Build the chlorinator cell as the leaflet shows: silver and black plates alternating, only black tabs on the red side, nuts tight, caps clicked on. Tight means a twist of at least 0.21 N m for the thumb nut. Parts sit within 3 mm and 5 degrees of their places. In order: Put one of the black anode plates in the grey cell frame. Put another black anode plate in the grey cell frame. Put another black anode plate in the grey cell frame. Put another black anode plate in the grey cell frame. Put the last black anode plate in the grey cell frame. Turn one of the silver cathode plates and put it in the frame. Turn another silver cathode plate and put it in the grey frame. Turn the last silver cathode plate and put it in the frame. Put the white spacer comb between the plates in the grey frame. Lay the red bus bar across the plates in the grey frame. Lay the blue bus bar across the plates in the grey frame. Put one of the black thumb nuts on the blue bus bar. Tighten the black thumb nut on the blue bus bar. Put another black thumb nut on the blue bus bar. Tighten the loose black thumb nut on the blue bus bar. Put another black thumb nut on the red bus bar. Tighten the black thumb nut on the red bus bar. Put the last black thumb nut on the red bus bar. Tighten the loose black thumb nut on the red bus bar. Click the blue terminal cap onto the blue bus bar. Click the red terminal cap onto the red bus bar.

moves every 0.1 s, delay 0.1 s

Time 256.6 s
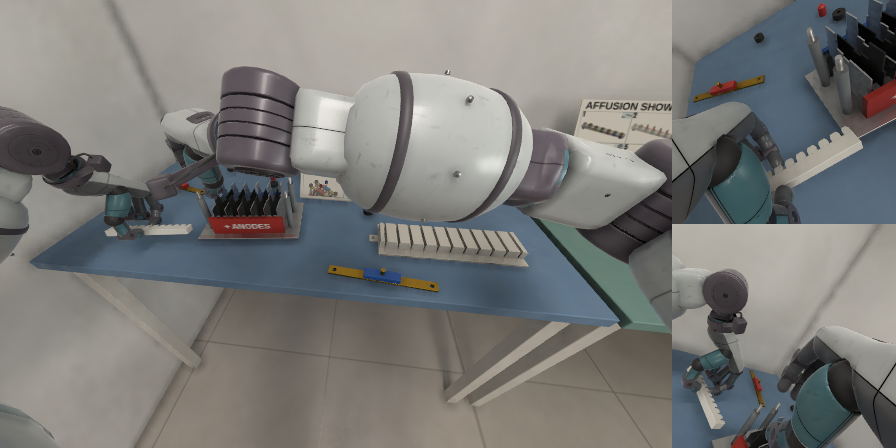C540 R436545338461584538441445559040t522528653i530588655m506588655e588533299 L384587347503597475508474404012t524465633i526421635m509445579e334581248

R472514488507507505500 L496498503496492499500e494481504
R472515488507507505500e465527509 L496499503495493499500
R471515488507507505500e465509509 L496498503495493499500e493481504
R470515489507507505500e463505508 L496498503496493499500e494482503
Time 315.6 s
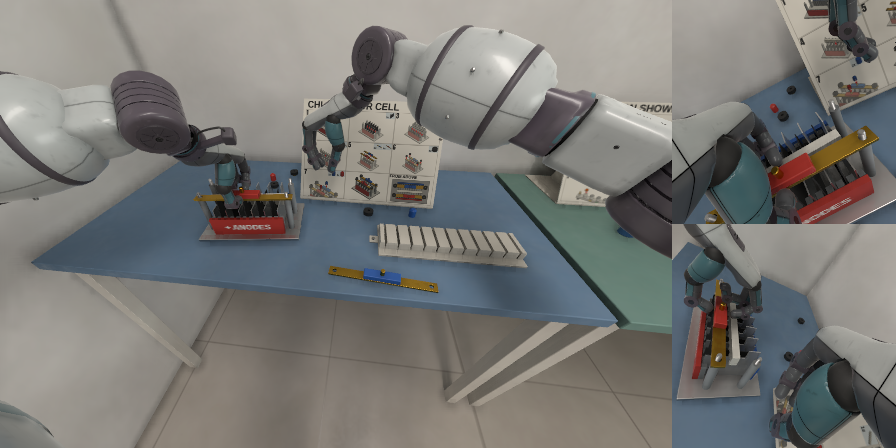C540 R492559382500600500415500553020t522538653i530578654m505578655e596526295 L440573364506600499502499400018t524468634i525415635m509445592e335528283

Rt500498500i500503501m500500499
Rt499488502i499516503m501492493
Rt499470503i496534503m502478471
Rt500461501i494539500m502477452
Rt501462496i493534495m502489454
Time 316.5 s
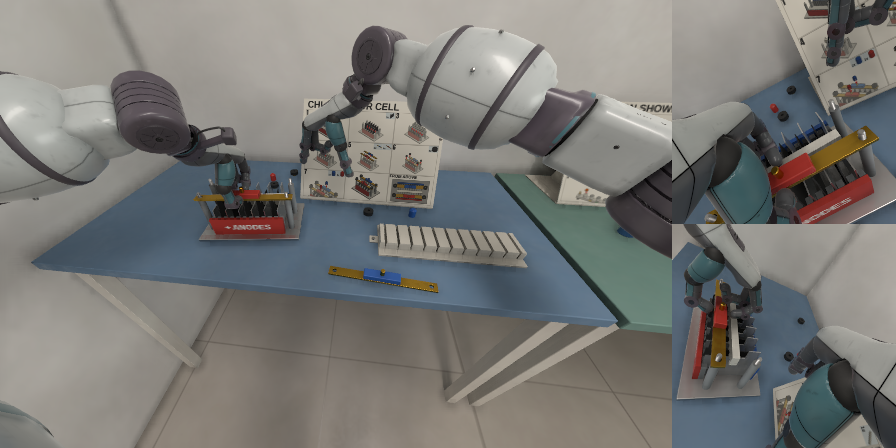C540 R492559382500600500415500553083t521487652i522628653m509553598e596526295 L440573364506600499502499400018t524468634i525415635m509445592e335528283

hold
R502501495500503500500t500505501i500496501 L500494500
R505501488500507500500t500508501i500493501 L500486500
R510501481500511500500t500511501i500490501 L500476500
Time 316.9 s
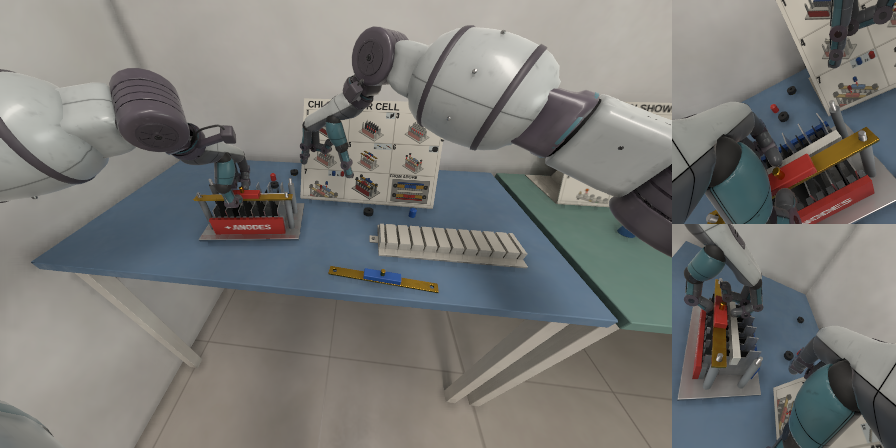C540 R492559381500600500417500555080t522489653i522625654m508554593e597526294 L441571364506600499502499400018t524468634i525415635m509445592e336528282

R513502476500514500500t500511500i500492499 L499470500
R514503473500515500500t500511500i500493499 L494468502501503501500
R514502473500516500500t500510500i500493499 L488473505501506501500
R514503473500516500500t500510500i500492500e524488482 L480481510501509501500
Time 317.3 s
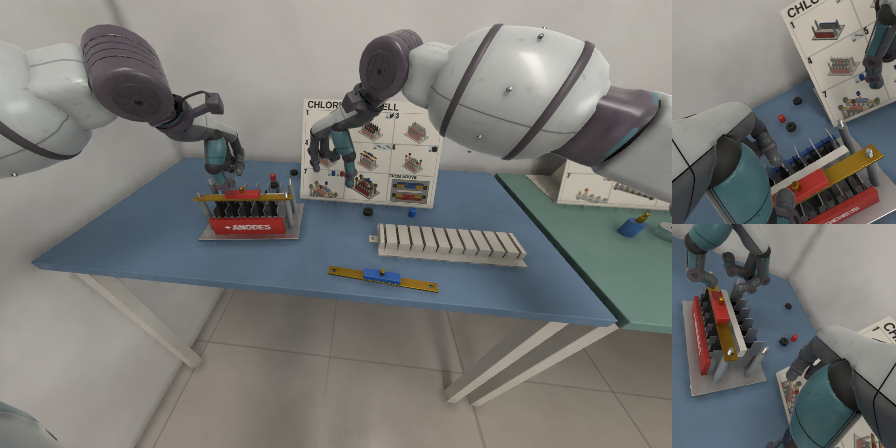C540 R497560371500600500429500570060t522503653i522613655m508554593e606524288 L439559365506600500499500400018t525468634i525415635m509445592e335526283

R514503473500516500500t500510496i500490496 L474489514501511501500
R513503473499515500500t501511489i501490490 L471495516502513501500
R513502473499515500500t502510484i502490486 L471497516502513501500
R514503473499516499500t502507486i503491485 L471498516502513501500
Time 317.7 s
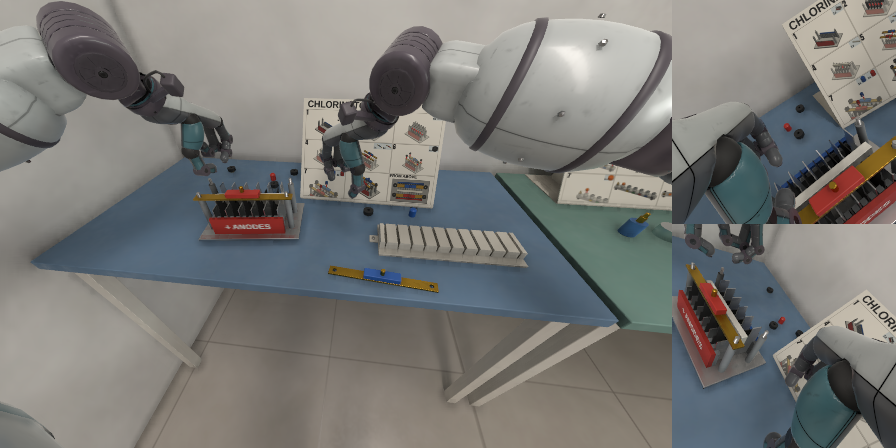C540 R503561360499600500447500585039t522518646i522599648m508554593e616519281 L428555370504600501483502402018t525468634i525415635m509445592e333534278

R515502473500516499500t501507490i502491490 L471498515503513501500
R514502473499515500500t500508495i501491495e513490487 L470498515503513501500
R514503473499515500500t500505498i500497499 L469497517502513501500e498511492
R514504474499516499500t500503499i500497500e509492489 L469497517502513501500
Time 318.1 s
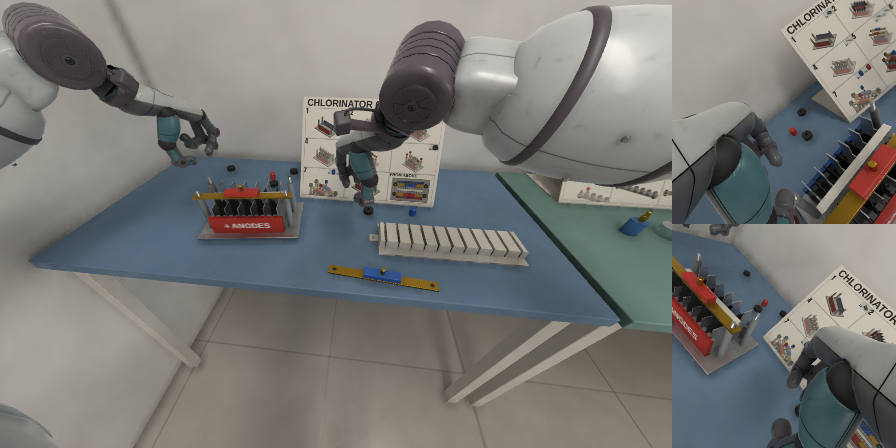C540 R508560348499600500467499594023t524527634i525587635m508554593e622514275 L416552376504600504464505407018t525468634i525415635m509445592e331541273

R514502475500516499500t500504500i500497500 L471494517503514501500e498499494
R515511473499515499500t500501499i501493499m500500498e508501492 L474502517502515500500
R515513474499515499500i500499500m500501500 L477504521502515500500
R514511477500514499500t500502500i500501500 L481502524502516499500
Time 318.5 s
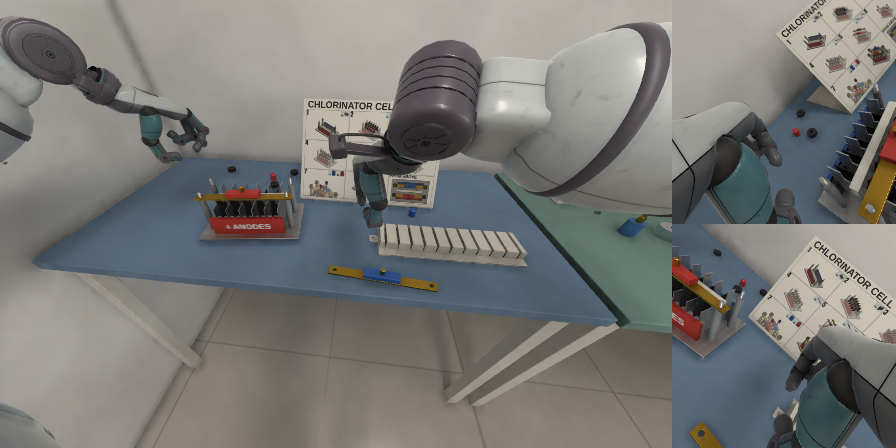C540 R515565338500600501489499599018t524530633i526583635m508554592e626516270 L405553384505600506446507416018t525468634i525415635m509445592e331545272

R513518475499514499500t501504499i501497499m500500499 L484507522502516499500
R513518476499513500500t500500501i500501500m501500500 L486507522502516499500
R513519477499513500500t500501500i500499500e505503496 L486507522501516499500
R512522480499511499500i499502501m500500501 L486508522501516499500e506477515
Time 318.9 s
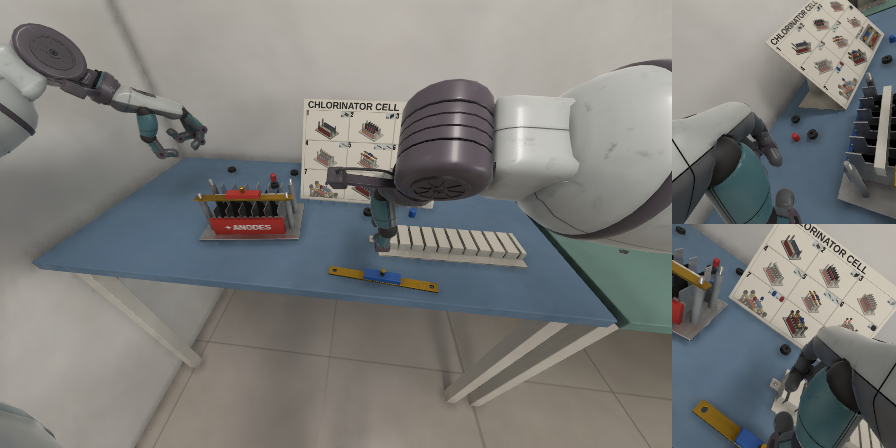C540 R520571328499600501509499600017t524532633i526583635m509554592e630517267 L398556394507599507428510431018t525468634i525415635m509445592e332539275

R509525484499509499500e501510500 L485509523501516499500
R505525491500505499500 L485505524502516498500
R503532494499503499500 L486510522501516498500
R501525499 L489506519501513499500
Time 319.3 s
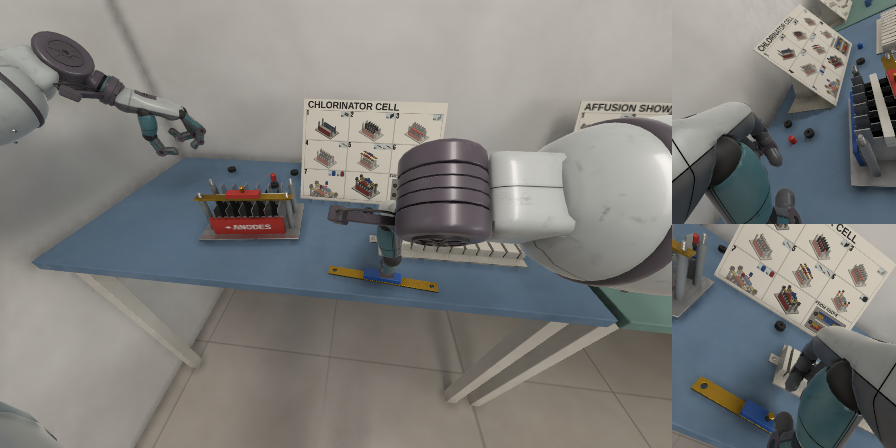C540 R524581322500600501520500598016t524533633i525584635m508554593e631521266 L392559403512599506414513450018t525468634i525415635m509445592e335528282

R500519500e499509502 L492504514501509500500
R499510499 L496501507501505500500
hold
R500500499
